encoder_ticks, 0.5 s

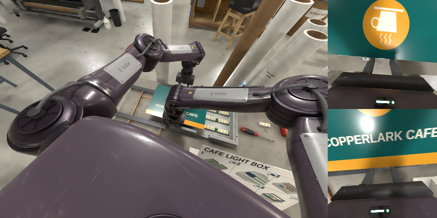R joints 92 -13 -117 89 -63 -3 -2, 355 128 968, 9 2 -100, 25 -97 0, 45. L joints 86 11 -119 39 -71 24 137, 612 193 967, -9 -3 -100, -25 97 -1, 42. Torso joints 878. Base. Head 32 60. Camera 113 46 1572, 42 25 -87, 52 -85 0
3099,1897,721,3064,1337,2014,2029,45,3027,2171,689,2496,1245,2321,3602,42,878,0,0,2048,2407,2732

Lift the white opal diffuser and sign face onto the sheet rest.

3102,1891,722,3059,1334,2010,2031,45,3028,2178,693,2505,1242,2321,3602,42,878,-9,1,2048,2405,2732
